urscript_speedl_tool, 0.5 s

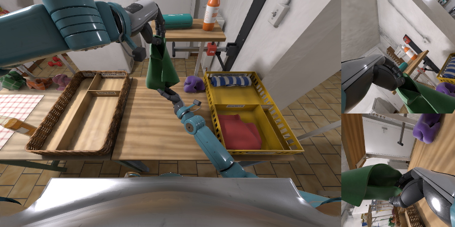R -44 389 381, -85 -40 36, 12 51 85, 29, tips 15 25 124, 21 69 125, 4 68 125. L -37 172 391, 28 80 53, -39 60 -70, 3, tips 18 -40 122, 22 -58 125, 4 -59 125. Base. Head 0 57. Camera 582, 0 84 54, 100 0 0

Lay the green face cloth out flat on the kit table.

speedl(in_tool([0.000, 0.000, 0.000, 0.00, 0.00, 0.00]), a=5) # right
rq_move(222) # right
set_thumb([0.000, 0.013, 0.000]) # right
set_index([0.000, -0.016, 0.000]) # right
set_middle([0.000, -0.016, 0.000]) # right
speedl(in_tool([0.000, 0.000, 0.000, 0.00, 0.00, 0.00]), a=5) # left
rq_move(255) # left
set_thumb([0.000, 0.000, 0.000]) # left
set_index([0.000, 0.000, 0.000]) # left
set_middle([0.000, 0.000, 0.000]) # left
set_base([0.000, 0.000, 0.000])
set_head([0.00, 0.00])
